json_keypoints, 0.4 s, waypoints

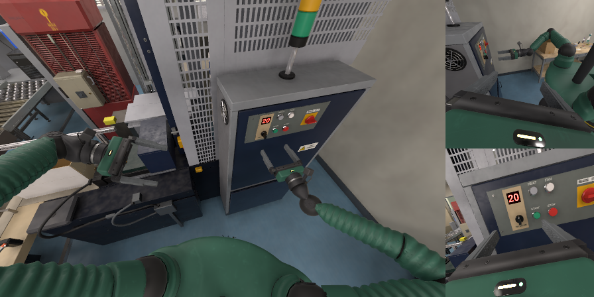R 570 -175 1352, 92 39 -1, 39 -92 1, 110. L 344 246 1490, 13 -92 -37, -98 -5 -21, 110. Base. Camera 109 10 1888, 63 8 -77, 13 -99 0
{"right": {"points": [459.2, -221.5, 1353.0, 544.5, -115.0, 1351.5, 595.1, -234.7, 1352.6]}, "left": {"points": [328.6, 356.7, 1534.1, 280.5, 242.8, 1476.2, 407.4, 249.3, 1504.1]}, "base": [0.0, 0.0, 0.000]}

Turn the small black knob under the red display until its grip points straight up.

{"done": true}
